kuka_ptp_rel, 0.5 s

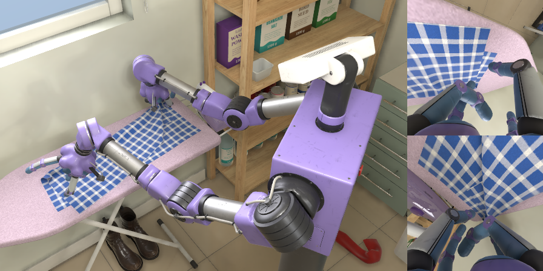R joints 53 -1 53 26 -134 61, 749 -353 76, 0 -38 -92, 95 -28 12, 48, tips 0 -12 179, -26 0 113, 0 55 179, -47 0 179. L joints 51 -13 54 5 -98 -18, 844 168 71, 43 21 -88, -55 83 -7, 47, tips 0 55 179, -25 0 114, 0 -12 179, -139 0 161. Camera -71 834 1255, 34 -64 -69, -89 -45 -2

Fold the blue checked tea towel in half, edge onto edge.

R: PTP_REL {A1 -0.27, A2 -0.57, A3 1.02, A4 7.05, A5 -7.54, A6 4.27}
R: GRIP(47.5)
L: PTP_REL {A1 -0.28, A2 -0.73, A3 1.01, A4 2.13, A5 -10.02, A6 10.69}
L: GRIP(47.2)
